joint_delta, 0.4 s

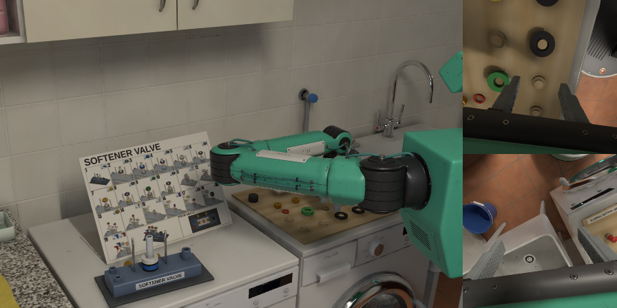R joints 82 66 -62 122 99 -110 56, 460 -333 216, 0 0 -100, 0 100 0, 110. L joints 83 49 -87 125 -95 91 -1, 456 184 76, -1 0 -100, -97 -23 1, 58. Torso joints 604. Base. Camera -1030 911 869, 90 -25 -37, -26 -97 2

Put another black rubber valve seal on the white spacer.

R500501500501500501500500 L494418482452479486534500 B500500500
